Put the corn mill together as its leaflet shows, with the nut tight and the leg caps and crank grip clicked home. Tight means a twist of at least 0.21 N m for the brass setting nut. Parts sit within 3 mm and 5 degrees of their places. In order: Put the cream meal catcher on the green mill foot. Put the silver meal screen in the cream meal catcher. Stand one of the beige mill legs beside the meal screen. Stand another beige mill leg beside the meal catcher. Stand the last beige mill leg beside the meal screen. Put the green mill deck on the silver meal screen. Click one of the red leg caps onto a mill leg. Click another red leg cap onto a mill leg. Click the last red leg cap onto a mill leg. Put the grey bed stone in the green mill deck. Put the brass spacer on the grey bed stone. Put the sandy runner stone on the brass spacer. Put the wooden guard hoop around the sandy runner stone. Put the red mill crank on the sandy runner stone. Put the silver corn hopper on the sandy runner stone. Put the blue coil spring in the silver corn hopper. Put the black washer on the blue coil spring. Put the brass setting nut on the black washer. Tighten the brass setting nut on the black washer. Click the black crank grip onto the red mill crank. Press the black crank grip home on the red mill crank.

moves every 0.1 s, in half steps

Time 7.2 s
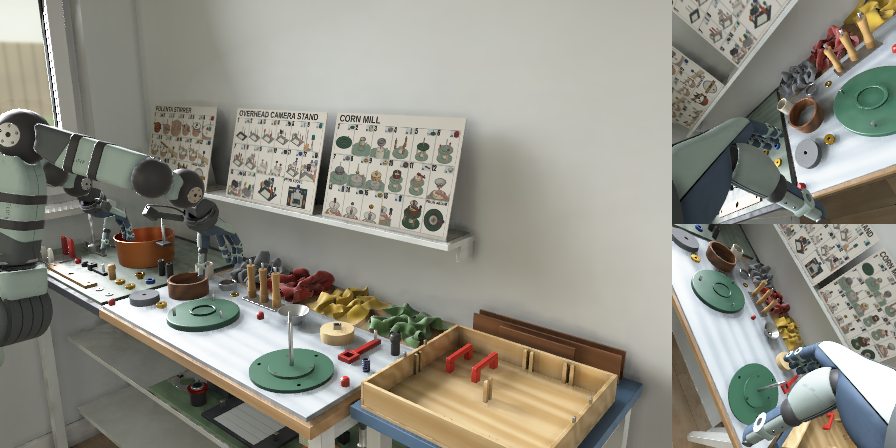C515 R439595525500600500541500591081t513490603i518589604m503589605r489590602e368527492 L355608617500600500459500409081t513510603i518411604m503411605r489410602e288539556

R498498498 L498498498
B503500498
B510499492
B520497483
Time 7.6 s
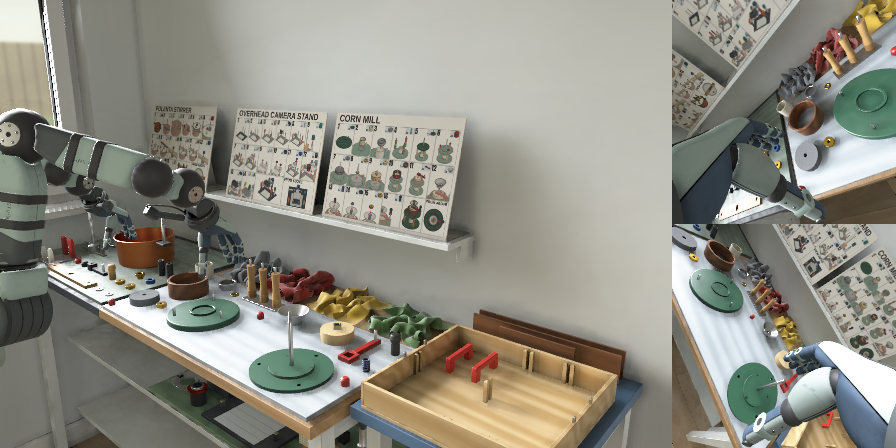C515 R440595524500600500542500591081t513490603i518589604m503589605r489590602e369527493 L358608617500600500458500409081t513510603i518411604m503411605r489410602e290539557

B530496474
L503504506 B539495467
B546493462
B552492457
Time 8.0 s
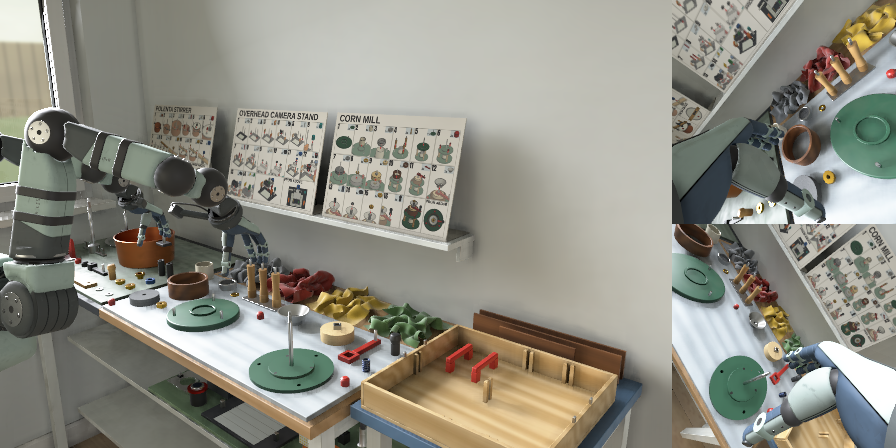C515 R453595526500600500551500586081t513490603i518589604m503589605r489590602e378527500 L380609627500600500449500414081t513510603i518411604m503411605r489410602e305539571

B555491454
B555491454
B555491454
R495498497 B552492456
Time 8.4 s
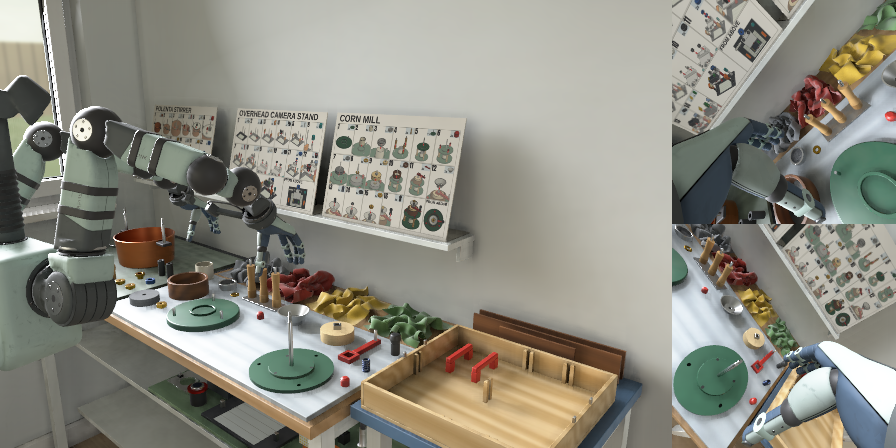C515 R471595524500600500562500579081t513490603i518589604m503589605r489590602e393527509 L412608634500600500438500421081t513510603i518411604m503411605r489410602e329539590

B547494461
B541495466
B531496474
B521497482
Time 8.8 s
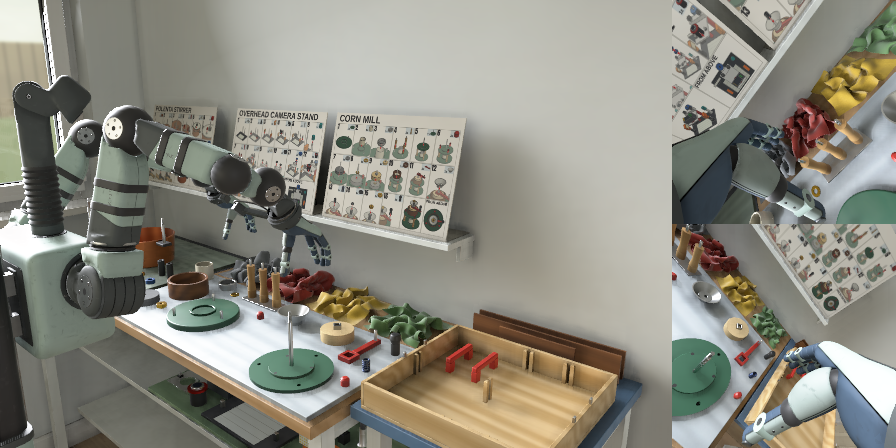C515 R482595523500600500569500573081t513490603i518589604m503589605r489590602e404527514 L434609637500600500431499427081t513510603i518411604m503411605r489410602e349538601

B511498491
hold
hold
hold
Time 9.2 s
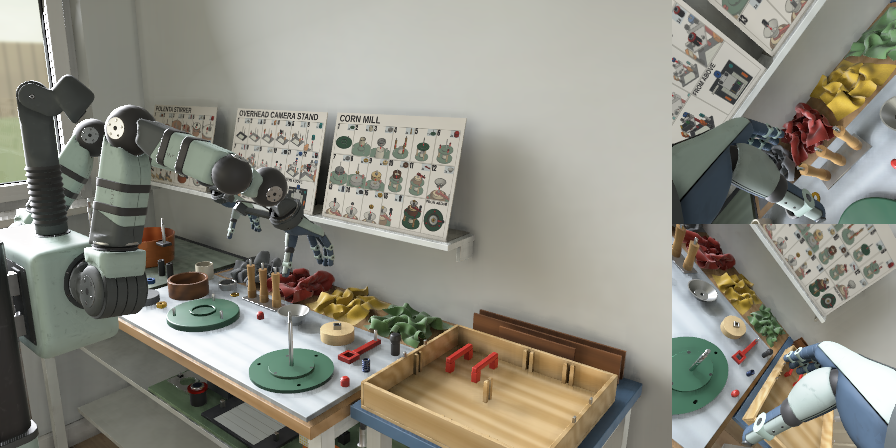C515 R483595521500600500569500572081t513490603i518589604m503589605r489590602e405526515 L436608637500600500431500428081t513510603i518411604m503411605r489410602e352538602

hold
hold
hold
hold
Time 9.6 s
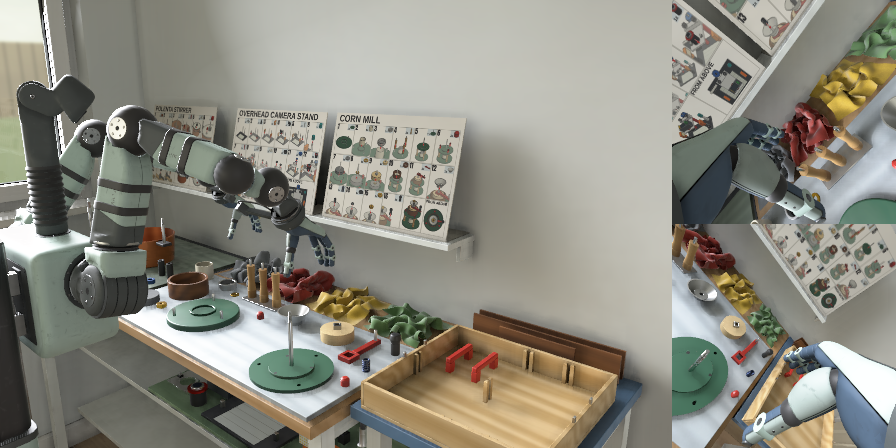C515 R484595522500600500569500572081t513490603i518589604m503589605r489590602e406527515 L436609637500600500431500428081t513510603i518411604m503411605r489410602e353539603

hold
hold
hold
R498498500 L498498500
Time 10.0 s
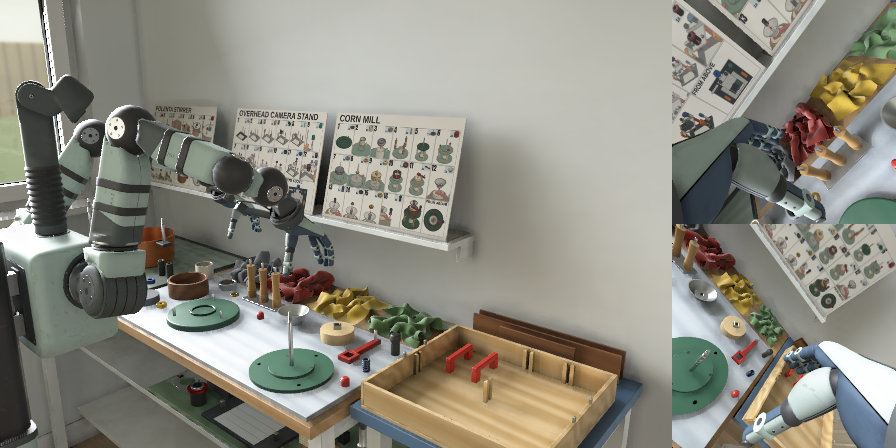C515 R483595522500600500569500572081t513490603i518589604m503589605r489590602e406527515 L436608637500600500431500428081t513510603i518411604m503411605r489410602e352539603

R498488500e502490502 L498490500e502492502
R496472501e502474502 L496472501e502476502
R496456499e500460500 L496456499e502462500
R496446499e500456498 L496446499e502456498
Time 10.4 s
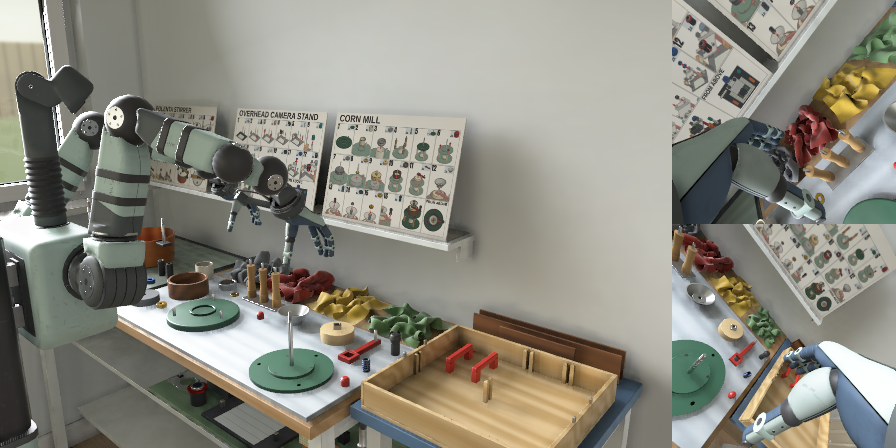C515 R483589522500600500569500572081t513490603i518589604m503589605r489590602e406522515 L436602637500600500431500428081t513510603i518411604m503411605r489410602e352534603

R496444499e500456498 L496446499e502456498
R496450501e502456500 L498450500e502458500
R496456501e502458502 L498456500e502460502
R498458500e504458501 L496458501e502460502
